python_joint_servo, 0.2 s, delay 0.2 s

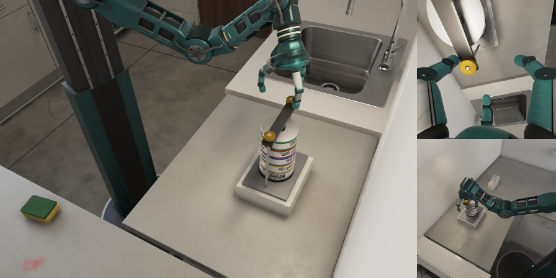R joints -36 54 75 -36 -105 -134, 564 279 286, 0 0 -100, -89 45 0, 113, tips 0 -65 153, 56 33 153, -56 33 153. Torso joints 817. Base. Camera 1064 -404 932, -56 43 -71, 66 74 -7
arm.servo_j([-0.636, 0.944, 1.310, -0.636, -1.830, -2.346])
arm.gripper.move(0.113)
arm.move_thumb(0.000, -0.065, 0.153)
arm.move_index(0.056, 0.033, 0.153)
arm.move_middle(-0.056, 0.033, 0.153)
torso.move(0.817)
base.move(0.000, 0.000, 0.000)

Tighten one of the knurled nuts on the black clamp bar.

arm.servo_j([-0.620, 0.937, 1.325, -0.596, -1.800, -2.407])
arm.gripper.move(0.107)
arm.move_thumb(0.000, -0.059, 0.153)
arm.move_index(0.052, 0.031, 0.153)
arm.move_middle(-0.052, 0.031, 0.153)
